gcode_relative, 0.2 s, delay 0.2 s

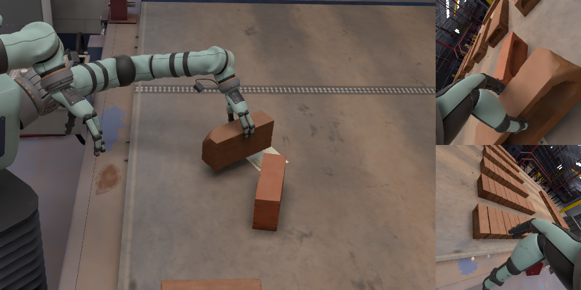R 461 87 389, 0 0 -100, 100 0 0, 81, tips 13 -10 103, 18 89 104, 3 89 105. L 393 685 122, 6 13 -99, -97 24 -3, 56, tips 15 -6 105, 17 -74 105, 3 -75 105. Camera 1376 -595 1111, -54 65 -54, 75 66 4

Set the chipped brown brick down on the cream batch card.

T2 G91 G1 X5.7 Y23.1 Z-2.5 A-0.3 B0.3 C5.6 S40.7
